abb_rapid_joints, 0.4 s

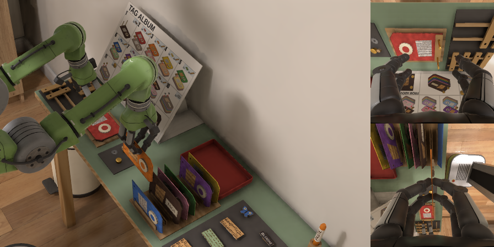R joints -8 -26 85 50 126 140 -50, 468 -144 196, 0 0 -100, -100 -7 0, 0, tips 18 -6 146, 18 6 146, -18 6 146, -18 -6 146. L joints 1 -8 23 96 42 -122 -47, 485 206 96, 21 0 -98, -5 100 -1, 93, tips 18 55 147, 18 -55 147, -18 -54 147, -18 54 147. Torso joints 789. Base. Camera -11 -1001 1239, 43 58 -70, 84 -53 8
T_ROB_R: MoveAbsJ [-7.9,-25.6,84.8,49.7,126.0,140.0,-50.0], vmax, fine, tool0;
T_ROB_R: g_MoveTo 0.0;
T_ROB_R: Set_thumb [18.4,-6.3,146.1];
T_ROB_R: Set_index [18.4,6.1,146.2];
T_ROB_R: Set_middle [-18.4,6.4,145.7];
T_ROB_R: Set_ring [-18.4,-6.1,145.7];
T_ROB_L: MoveAbsJ [1.1,-8.4,22.8,95.9,41.8,-121.5,-46.6], vmax, fine, tool0;
T_ROB_L: g_MoveTo 93.4;
T_ROB_L: Set_thumb [18.4,54.8,147.0];
T_ROB_L: Set_index [18.4,-54.5,147.3];
T_ROB_L: Set_middle [-18.4,-54.1,147.2];
T_ROB_L: Set_ring [-18.4,54.2,147.1];
Set_torso [789.5];
Set_base [0.0,0.0,0.0];

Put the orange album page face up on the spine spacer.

T_ROB_R: MoveAbsJ [-11.0,-15.8,81.2,41.3,124.5,143.7,-47.2], vmax, fine, tool0;
T_ROB_R: Set_thumb [18.4,6.0,139.8];
T_ROB_R: Set_index [18.4,-12.5,136.2];
T_ROB_R: Set_middle [-18.4,-10.8,136.3];
T_ROB_R: Set_ring [-18.4,11.6,136.1];
T_ROB_L: MoveAbsJ [-5.3,-18.8,19.0,110.1,29.2,-98.8,-54.6], vmax, fine, tool0;
T_ROB_L: g_MoveTo 126.1;
T_ROB_L: Set_thumb [18.4,83.4,140.9];
T_ROB_L: Set_index [18.4,-83.9,140.3];
T_ROB_L: Set_middle [-18.4,-84.2,140.2];
T_ROB_L: Set_ring [-18.4,84.3,140.1];
Set_base [0.2,-0.2,0.0];
